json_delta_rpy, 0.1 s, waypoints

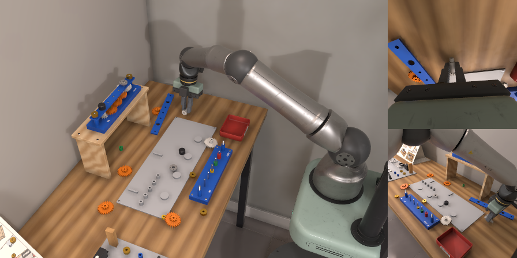R 645 -203 17, 1 17 -98, -100 5 0, 13. Camera 122 903 1025, 30 -67 -67, -92 -39 -2

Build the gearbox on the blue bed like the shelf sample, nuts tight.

{"arm": {"position": {"x": -1.0, "y": 13.5, "z": 7.9}, "rotation": {"roll": -0.7, "pitch": 0.3, "yaw": 0.6}, "grip": 0.00}}
